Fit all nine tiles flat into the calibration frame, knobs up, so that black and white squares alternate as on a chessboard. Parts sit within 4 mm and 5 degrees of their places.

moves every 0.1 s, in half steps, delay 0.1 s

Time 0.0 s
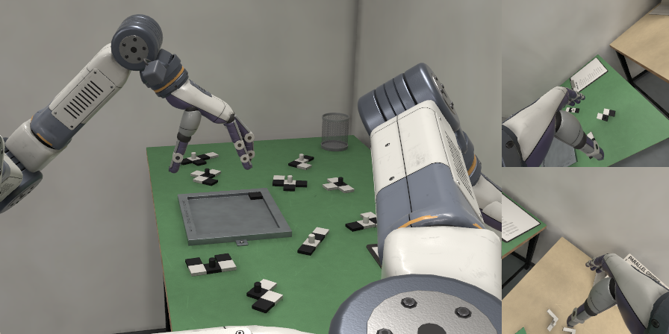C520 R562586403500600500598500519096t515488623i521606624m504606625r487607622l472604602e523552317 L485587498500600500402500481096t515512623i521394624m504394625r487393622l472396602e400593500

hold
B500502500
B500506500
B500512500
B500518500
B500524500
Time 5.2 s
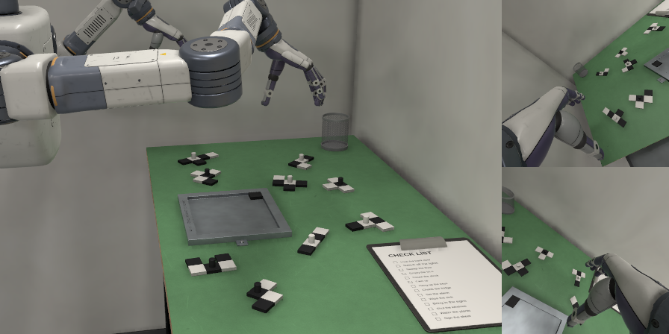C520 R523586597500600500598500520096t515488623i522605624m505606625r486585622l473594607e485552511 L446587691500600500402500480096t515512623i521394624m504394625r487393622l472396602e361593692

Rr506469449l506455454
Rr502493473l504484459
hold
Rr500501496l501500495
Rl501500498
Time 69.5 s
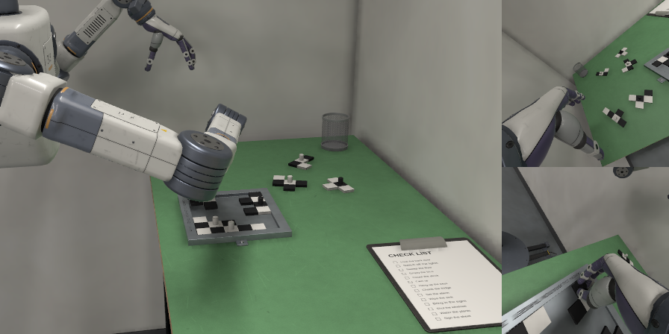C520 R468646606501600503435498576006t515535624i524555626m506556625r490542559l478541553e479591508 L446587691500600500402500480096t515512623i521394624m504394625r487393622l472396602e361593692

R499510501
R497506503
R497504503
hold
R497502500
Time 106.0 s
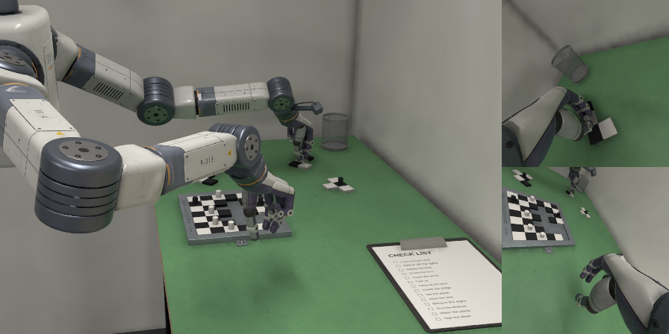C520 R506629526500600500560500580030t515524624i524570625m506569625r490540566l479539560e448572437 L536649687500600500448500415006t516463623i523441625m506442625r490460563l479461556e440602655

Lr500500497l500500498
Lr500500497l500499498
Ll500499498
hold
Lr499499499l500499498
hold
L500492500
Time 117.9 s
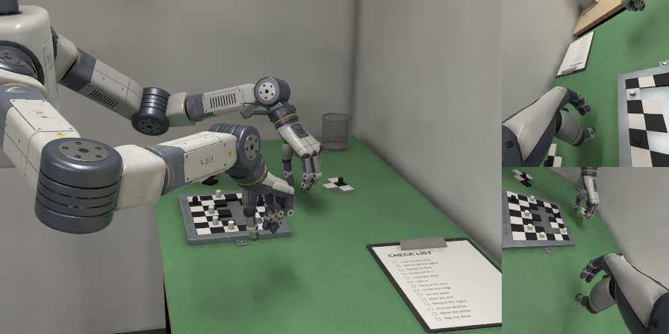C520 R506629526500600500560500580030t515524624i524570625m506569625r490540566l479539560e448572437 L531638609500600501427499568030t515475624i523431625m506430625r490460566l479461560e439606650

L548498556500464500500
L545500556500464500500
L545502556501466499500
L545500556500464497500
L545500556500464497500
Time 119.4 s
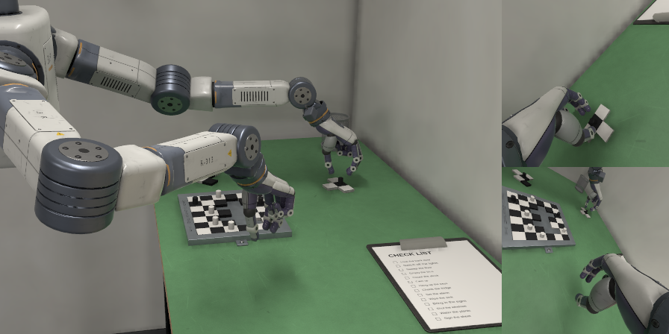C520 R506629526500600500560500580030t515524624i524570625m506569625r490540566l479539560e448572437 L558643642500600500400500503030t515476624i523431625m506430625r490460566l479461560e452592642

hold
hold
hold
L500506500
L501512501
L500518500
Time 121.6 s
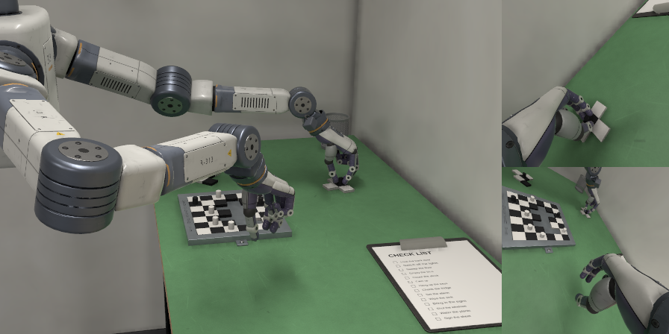C520 R506629526500600500560500580030t515524624i524570625m506569625r490540566l479539560e448572437 L558649642500600500400500503007t515464624i524442625m507442625r490460565l479461559e453592640

Lt501493498i500503499r500500497
Lr500500497l501499498
Lm499503499l501499498
Lr500500497l500499498
hold
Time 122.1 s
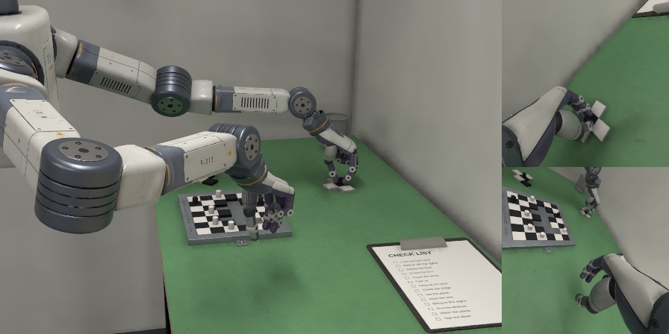C520 R506629526500600500560500580030t515524624i524570625m506569625r490540566l479539560e448572437 L558649642500600500400500503005t516463624i524442625m506442625r490460561l479460555e453592640

Lt500497499i499501500m500502499r500499498l500499498
L500492500
L500484500r500499500
L500472500i500502499l500500501
L500464500
L496456498500502500500
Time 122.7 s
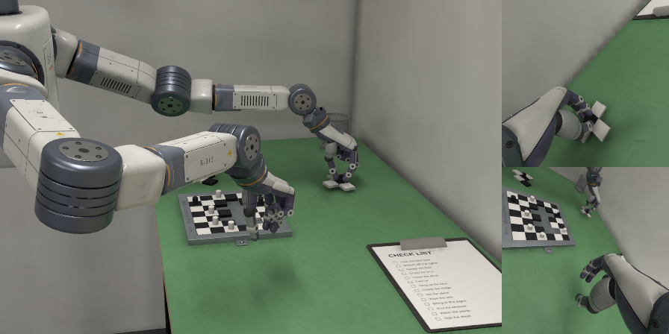C520 R506629526500600500560500580030t515524624i524570625m506569625r490540566l479539560e448572437 L558645642500600500400500503006t515463624i524442625m506442625r490459559l478459554e452592642

L492456494500506500500t500496499
L478462488500516500500e483510532
L466472480499528501500e477516537
L456482475499534501500t500495499i499502500m500503499l500500499
L453490475500538500500t500494499r500499499
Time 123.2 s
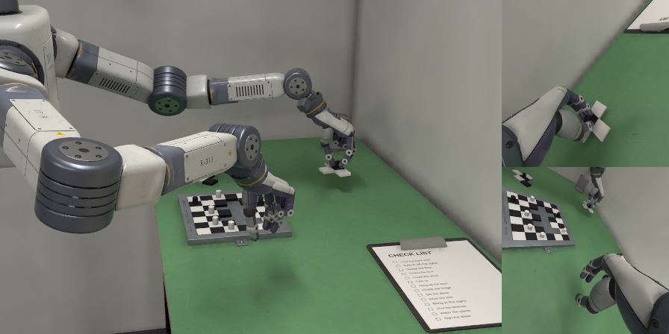C520 R507629526500600500560500580030t515524624i524570625m506569625r490540566l479539560e448572437 L554637640500600500401500513006t515463624i524442625m506442625r490459559l478459554e449594648

L452496473500538500500i499503499
L452498471499538501500
L452500471499538501500m500504499r499500499l501500499
L453502472499538501500
L452502471500538500500
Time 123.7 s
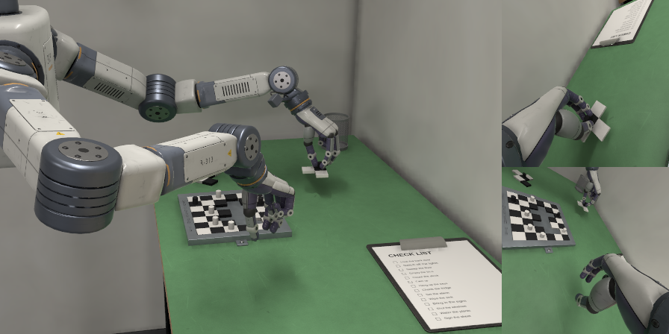C520 R506629526500600500560500580030t515524624i524570625m506569625r490540566l479539560e448572437 L541635633500600501412500547005t515463624i523442625m506443625r490458558l479459553e440601655

L453500472499538499500
L452500471499538501500
L453500472499538501500
L453500472499538501500
L452502473500538500500
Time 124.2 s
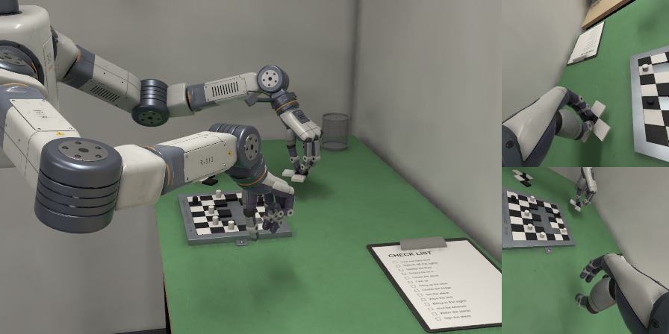C520 R506629526500600500560500580030t515524624i524570625m506569625r490540566l479539560e448572437 L530635626501600500430500571005t515463624i523442625m506443625r490458558l479459552e437604658

L452500473500538500500
L451500472499538501500
L452498471499538501500
L452500471500538500500t499495498m500503498
L453500472500538500500
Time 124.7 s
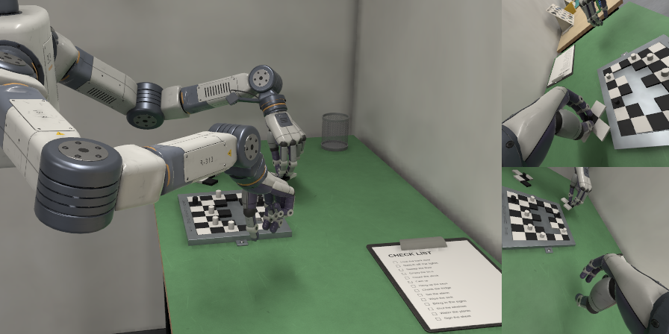C520 R506629526500600500560500580030t515524624i524570625m506569625r490540566l479539560e448572437 L517635618501600500460501591005t515463624i523442625m506443625r490458558l479459552e433607660

L453502472501536501500
L455500474501536501500
L453500472500538500500
L453500472499538501500
L453504472499538501500
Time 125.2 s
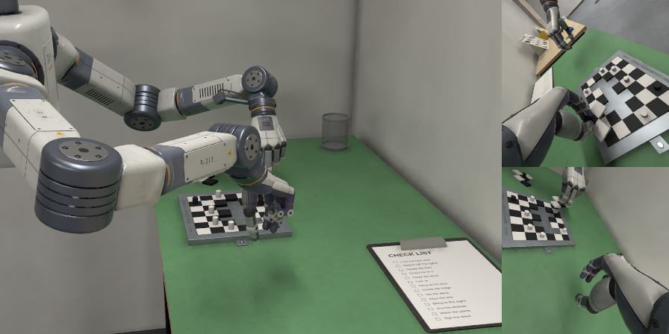C520 R506629526500600500560500580030t515524624i524570625m506569625r490540566l479539560e448572437 L505635611502600500491500600006t515463624i523442625m506443625r490458558l479459552e431608660

L455506471501536501500
L456510472500536500500
L459520475500532500500
L466528480499526501500
L481532488
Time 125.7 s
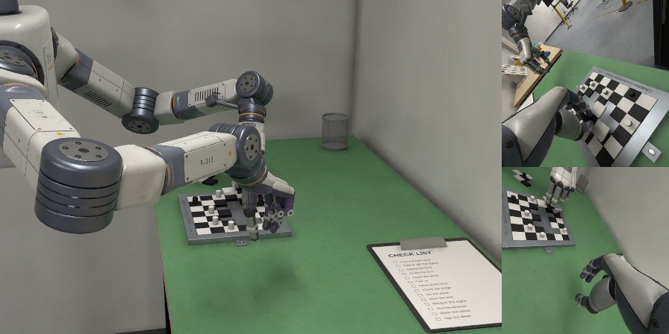C520 R506629526500600500560500580030t515524624i524570625m506569625r490540566l479539560e448572437 L494639605502600500522500598006t515463624i523442625m506443625r490458558l479459552e430611659

L493530495501506501500
L499524501
L501514501500500500500
L501506501
L500502500
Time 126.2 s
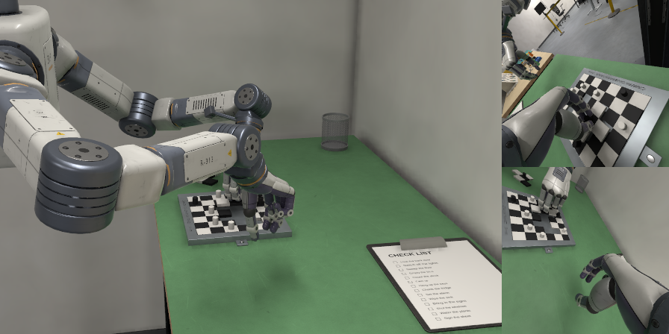C520 R506629526500600500560500580030t515524624i524570625m506569625r490540566l479539560e448572437 L492644604501600500526500597006t515463624i523442625m506443625r490458558l479459552e429612658

hold
hold
hold
L500502500501498501500
L500504500503494503500t500494498
L499504499
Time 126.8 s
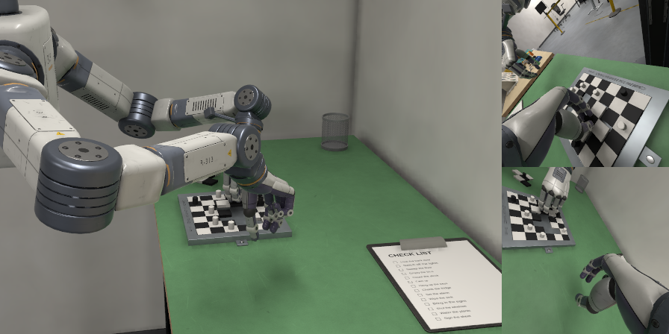C520 R506629526500600500560500580030t515524624i524570625m506569625r490540566l479539560e448572437 L492645604500600501524499597005t515463624i523442625m506443625r490458558l479459552e429612658

L499502499503496500500
hold
hold
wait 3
L500502500
L500506500
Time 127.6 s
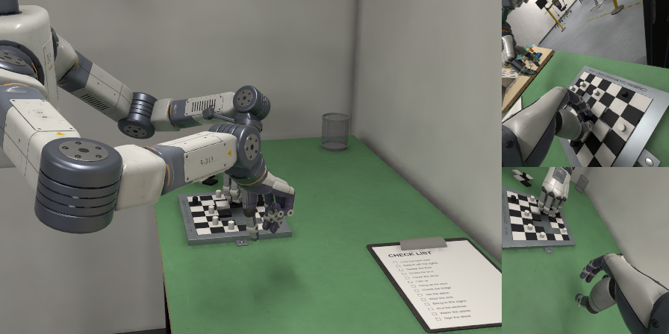C520 R506629526500600500560500580030t515524624i524570625m506569625r490540566l479539560e448572437 L492645604500600502522498597005t515463624i523442625m506443625r490458558l479459552e429612658

L500508500
L500508500
hold
hold
hold
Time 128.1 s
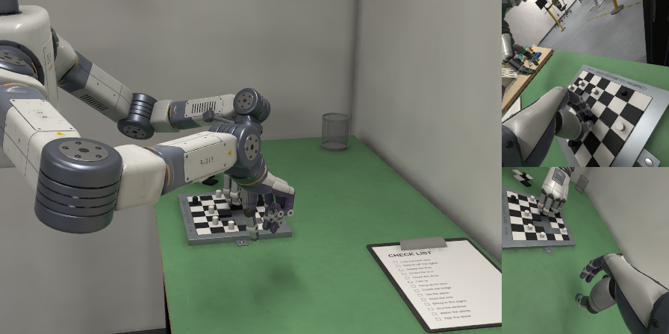C520 R506629526500600500560500580030t515524624i524570625m506569625r490540566l479539560e448572437 L492647604500600502522498597005t515463624i523442625m506443625r490458558l479459552e429613658

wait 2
L500502500
hold
L499502501
L499502501
hold
L500502500
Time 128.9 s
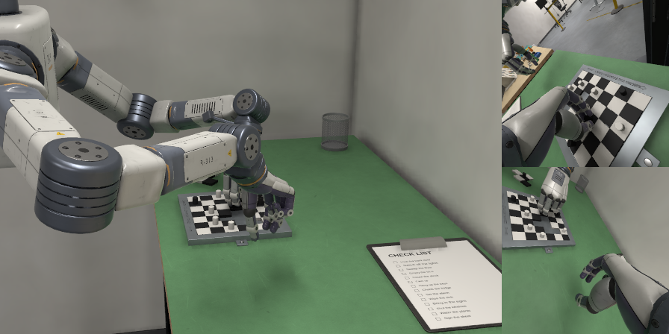C520 R506629526500600500560500580030t515524624i524570625m506569625r490540566l479539560e448572437 L492647604500600502522498597005t515463624i523442625m506443625r490458558l479459552e428613658

hold
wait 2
Lt500497499i500501500m500502499
Lt500499500i500500501m500500501
Lt500502500i500498500m500498500
Lt500504500i500496500m500496500
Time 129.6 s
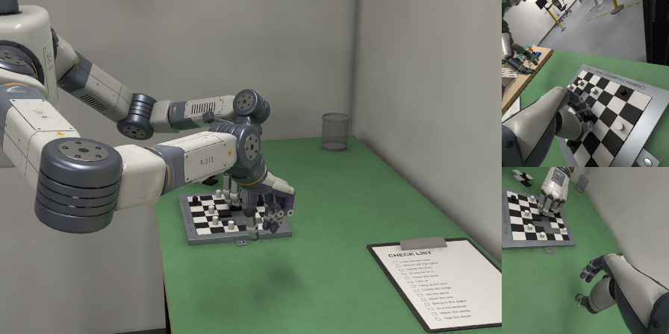C520 R506629526500600500560500580030t515524624i524570625m506569625r490540566l479539560e448572437 L492647604500600502522498597007t515464624i524442626m506442626r490458558l479459552e428613658

Lt500511500i500489500m500489500r500500502l500500502
Lm500489500r500500503
Li500494500m500493500r500501504l501503503
Lm500498500r500500504l501502503
Ll501501503
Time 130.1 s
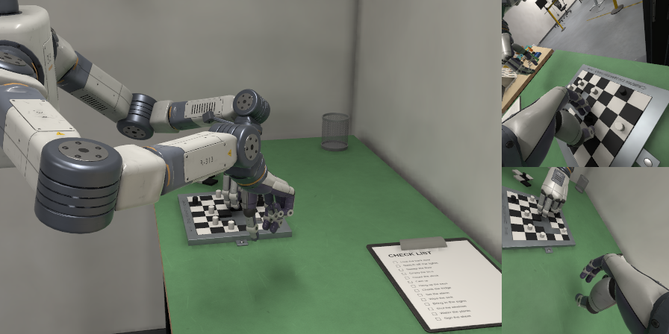C520 R506629526500600500560500580030t515524624i524570625m506569625r490540566l479539560e448572437 L492648604500600502522498597029t515475624i524431626m506430625r490459561l479461555e428613658

Lr500500502l500500502
Lr500500502l500500502
hold
Lr500501501l500500502
Lr500501501
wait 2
L500494500r500500501
L500484500
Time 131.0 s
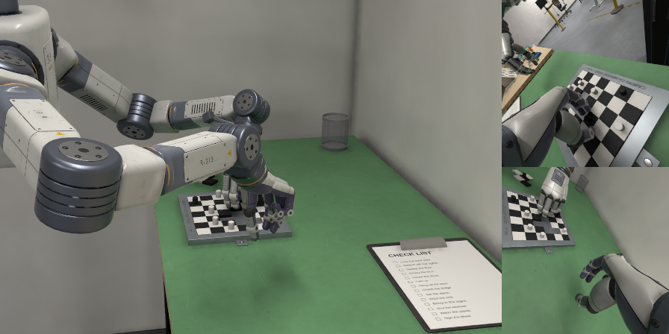C520 R506629526500600500560500580030t515524624i524570625m506569625r490540566l479539560e448572437 L492647604500600502522498597030t515475624i524431625m506430625r490459566l478461560e428613658

L500472503
L497466508500498500500
L489466529500492500500
L480470553500484500500
L471480575499478501500
